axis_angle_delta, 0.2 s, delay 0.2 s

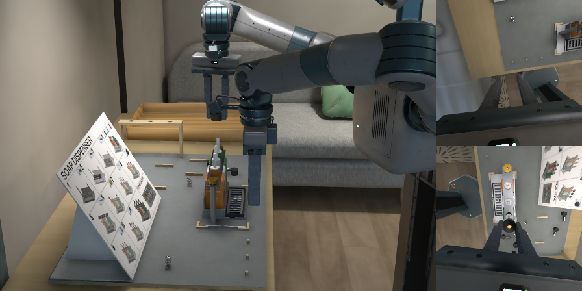R 479 -230 1108, 0 0 -100, 86 -51 0, 32. L 519 200 1068, 0 0 -100, -36 -93 0, 40. Base. Camera 932 1351 1661, -26 -89 -37, -96 28 -1

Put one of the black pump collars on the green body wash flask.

right position: -0.5 -0.3 -4.1; rotation: 0.73 -0.19 -0.65 0.2; gripper: 2.2
left position: 0.0 0.0 0.0
base: 0.0 0.0 0.0
